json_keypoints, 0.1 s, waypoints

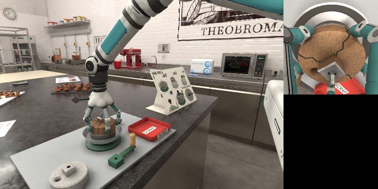R 717 -1 99, 0 -1 -100, -15 -99 1, 104, tips 0 -58 147, 56 -17 146, 36 49 147, -35 49 147, -55 -17 147. Camera 229 457 411, 51 -82 -27, -85 -53 -1
{"arm": {"points": [717.2, 0.0, 219.1, 726.7, 60.4, 98.7, 708.1, -62.0, 99.5], "thumb": [0.0, -58.0, 146.6], "index": [56.2, -17.0, 146.2], "middle": [35.6, 49.5, 146.8], "ring": [-35.3, 49.5, 146.8], "little": [-55.1, -17.1, 146.7]}}

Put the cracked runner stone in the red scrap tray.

{"arm": {"points": [718.0, -1.6, 225.8, 725.4, 52.3, 105.7, 710.1, -56.1, 105.9], "thumb": [0.0, -45.2, 144.9], "index": [42.3, -11.9, 144.4], "middle": [24.7, 38.0, 145.7], "ring": [-24.8, 38.0, 145.7], "little": [-41.9, -11.8, 145.2]}}
